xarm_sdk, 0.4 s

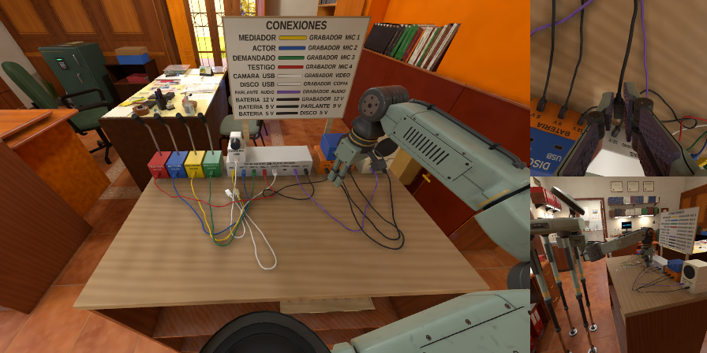R 680 -225 113, 15 9 -98, -50 86 0, 12. Base. Head 0 41. Camera 240 0 503, 75 0 -66, 0 -100 0
arm.set_servo_cartesian([679.9, -224.6, 113.1, -179.9, 10.3, -149.9])
arm.set_gripper_position(84)
base.move(0.0, 0.0, 0.0)
head.move(0.1, 41.2)

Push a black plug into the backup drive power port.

arm.set_servo_cartesian([710.0, -256.6, 112.2, -179.9, 10.7, -160.8])
arm.set_gripper_position(49)
